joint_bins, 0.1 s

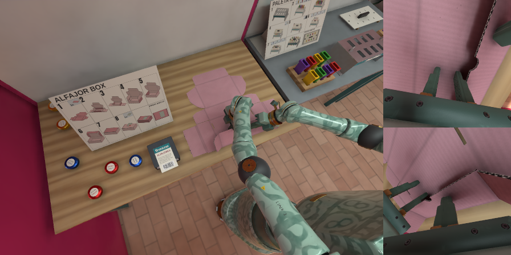R joints 44 14 -59 75 70 -70 89, 504 7 838, 21 47 -86, -36 -78 -51, 0. L joints 62 0 -67 33 79 -88 -35, 562 94 815, 1 0 -100, -100 3 -1, 29. Torso joints 393. Base. Camera 334 426 1636, 32 -17 -93, -38 -92 3

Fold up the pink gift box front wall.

128 128 128 128 128 128 128 1 128 128 128 129 128 128 129 69 128 128 128 128
